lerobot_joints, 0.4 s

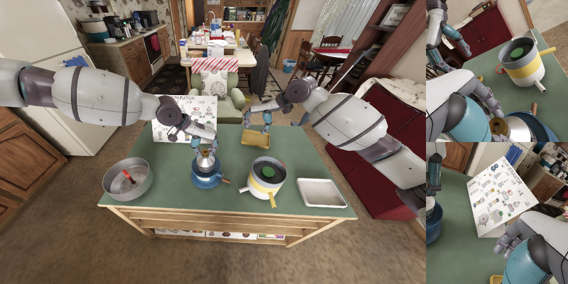R joints 74 50 -46 102 76 -70 -10, 740 -210 1012, 0 1 -100, 64 77 1, 62, tips 21 17 153, 29 99 154, 6 99 154. L joints 128 42 -124 115 99 -28 -10, 612 35 977, 0 0 -100, -28 96 0, 25, tips 22 -33 153, 31 -80 154, 5 -78 155. Torso joints 490. Base. Head 0 45. Camera 191 0 1458, 71 0 -71, 0 -100 0
{"right_j1.pos": 74.1, "right_j2.pos": 49.7, "right_j3.pos": -46.0, "right_j4.pos": 101.8, "right_j5.pos": 75.8, "right_j6.pos": -70.4, "right_j7.pos": -10.4, "right_grip.pos": 52, "right_thumb_x.pos": 21.2, "right_thumb_y.pos": 16.9, "right_thumb_z.pos": 153.2, "right_index_x.pos": 29.4, "right_index_y.pos": 99.2, "right_index_z.pos": 154.4, "right_middle_x.pos": 5.9, "right_middle_y.pos": 98.9, "right_middle_z.pos": 154.2, "left_j1.pos": 128.4, "left_j2.pos": 42.3, "left_j3.pos": -123.7, "left_j4.pos": 115.0, "left_j5.pos": 99.0, "left_j6.pos": -28.0, "left_j7.pos": -10.2, "left_grip.pos": 21, "left_thumb_x.pos": 21.6, "left_thumb_y.pos": -33.2, "left_thumb_z.pos": 152.7, "left_index_x.pos": 30.9, "left_index_y.pos": -80.2, "left_index_z.pos": 154.5, "left_middle_x.pos": 5.1, "left_middle_y.pos": -77.8, "left_middle_z.pos": 154.8, "t1.pos": 490.4, "forward.pos": 0.0, "left.pos": 0.0, "turn_left.pos": 0.0, "pan.pos": 0.1, "tilt.pos": 44.9}

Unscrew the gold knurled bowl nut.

{"right_j1.pos": 73.8, "right_j2.pos": 49.7, "right_j3.pos": -46.1, "right_j4.pos": 101.7, "right_j5.pos": 75.7, "right_j6.pos": -70.2, "right_j7.pos": -10.5, "right_grip.pos": 52, "right_thumb_x.pos": 21.4, "right_thumb_y.pos": 17.2, "right_thumb_z.pos": 153.2, "right_index_x.pos": 29.4, "right_index_y.pos": 99.3, "right_index_z.pos": 154.4, "right_middle_x.pos": 5.9, "right_middle_y.pos": 98.9, "right_middle_z.pos": 154.1, "left_j1.pos": 126.0, "left_j2.pos": 43.9, "left_j3.pos": -120.8, "left_j4.pos": 119.9, "left_j5.pos": 70.2, "left_j6.pos": -32.8, "left_j7.pos": 30.1, "left_grip.pos": 9, "left_thumb_x.pos": 27.1, "left_thumb_y.pos": -67.5, "left_thumb_z.pos": 140.0, "left_index_x.pos": 29.5, "left_index_y.pos": -59.3, "left_index_z.pos": 147.0, "left_middle_x.pos": 6.2, "left_middle_y.pos": -65.2, "left_middle_z.pos": 149.6, "t1.pos": 491.6, "forward.pos": 0.0, "left.pos": 0.0, "turn_left.pos": 0.0, "pan.pos": 0.1, "tilt.pos": 44.9}
